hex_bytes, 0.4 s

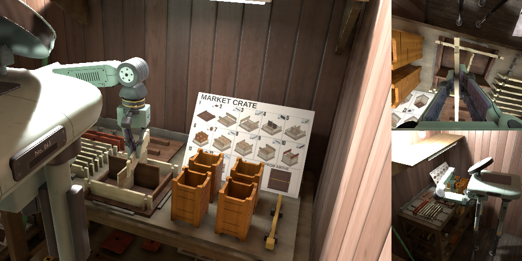R -155 483 895, 1 100 0, -99 1 12, 8. Base. Camera 663, 2 41 91, 100 -6 0

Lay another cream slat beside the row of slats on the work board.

734B4A7FE8198014CFFFF800800800
